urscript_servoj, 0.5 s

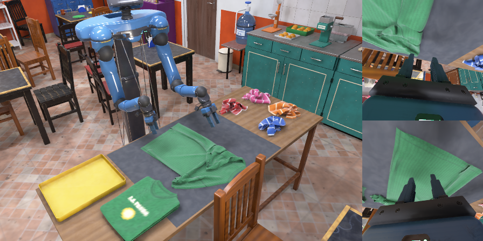R joints -9 8 113 9 -110 -33, 491 -120 928, 17 17 -97, -72 70 0, 40. L joints -5 32 80 -9 -80 15, 729 191 977, 54 10 -84, -18 98 0, 44. Torso joints 701. Base. Camera 1797 -803 1981, -69 47 -56, 58 81 -3
servoj([-0.1514, 0.1409, 1.9756, 0.1558, -1.9160, -0.5778]) # right
rq_move(145) # right
servoj([-0.0890, 0.5589, 1.3998, -0.1507, -1.3989, 0.2556]) # left
rq_move(136) # left
set_torso([0.701])
set_base([0.000, 0.000, 0.0000])

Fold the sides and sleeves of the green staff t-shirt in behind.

servoj([-0.1527, 0.1417, 1.9745, 0.1554, -1.9156, -0.5769]) # right
servoj([-0.0881, 0.5596, 1.3978, -0.1505, -1.3980, 0.2554]) # left
set_base([0.021, -0.145, 0.2766])
